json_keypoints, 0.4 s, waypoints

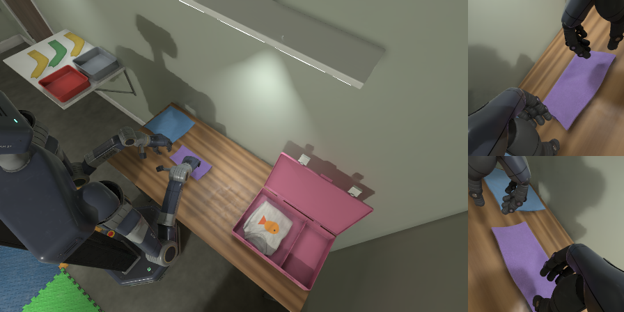R 439 -157 82, 5 0 -100, 89 45 4, 31, tips 15 24 124, 21 69 126, 4 70 126, -12 70 121, -28 72 109. L 439 22 82, 5 0 -100, -89 45 -5, 31, tips 15 -24 125, 21 -69 126, 4 -70 126, -12 -70 121, -28 -72 109. Base. Camera 118 -602 1161, 43 25 -87, 59 -81 6
{"right": {"points": [433.1, -157.1, 202.2, 416.5, -168.8, 81.3, 461.5, -145.9, 83.4], "thumb": [14.9, 23.9, 124.5], "index": [21.2, 69.3, 125.6], "middle": [4.3, 69.6, 125.5], "ring": [-12.3, 69.6, 121.3], "little": [-27.8, 71.5, 109.3]}, "left": {"points": [433.0, 21.5, 202.1, 416.7, 33.2, 81.1, 461.8, 10.2, 83.5], "thumb": [15.3, -24.0, 124.7], "index": [20.8, -69.5, 125.6], "middle": [3.6, -69.9, 125.6], "ring": [-12.3, -70.2, 121.1], "little": [-28.0, -72.0, 109.2]}, "base": [0.0, 0.0, 0.000]}

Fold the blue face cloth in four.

{"right": {"points": [486.0, -6.2, 198.5, 464.2, -17.0, 78.3, 509.7, 5.4, 78.7], "thumb": [14.8, 23.6, 124.1], "index": [21.2, 69.5, 125.6], "middle": [4.3, 69.5, 125.5], "little": [-27.9, 71.6, 109.4]}, "left": {"points": [490.3, 171.3, 197.2, 468.5, 182.8, 77.0, 513.9, 160.7, 77.3], "thumb": [15.4, -24.2, 124.8], "index": [20.9, -69.5, 125.6], "middle": [3.7, -69.9, 125.7], "little": [-28.0, -72.1, 109.2]}, "base": [-0.1, 0.0, 0.000]}
